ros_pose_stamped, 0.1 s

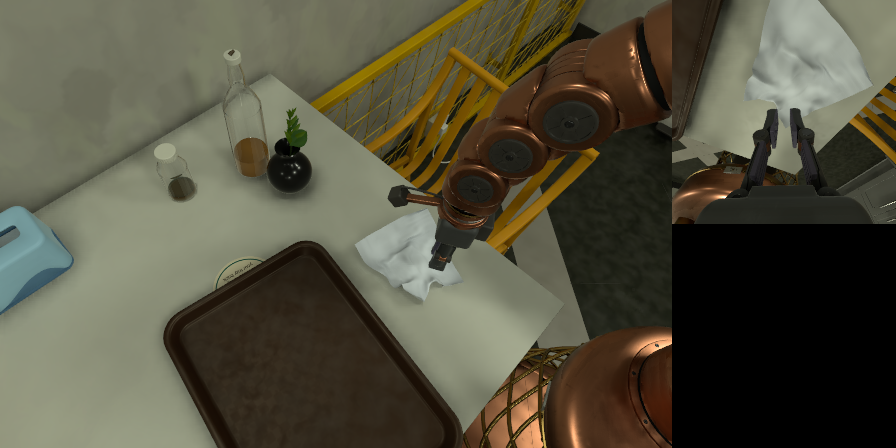R 447 82 76, -2 5 -100, 48 -87 -6, 15. Camera 349 450 718, 35 -38 -86, -70 -71 4
pose: {position: {x: 0.4472, y: 0.0815, z: 0.0755}, orientation: {x: -0.968, y: -0.250, z: 0.004, w: 0.028}}
gripper: {position: 0.0153}

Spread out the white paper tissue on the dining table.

pose: {position: {x: 0.4475, y: 0.0836, z: 0.0634}, orientation: {x: -0.984, y: -0.177, z: 0.004, w: 0.033}}
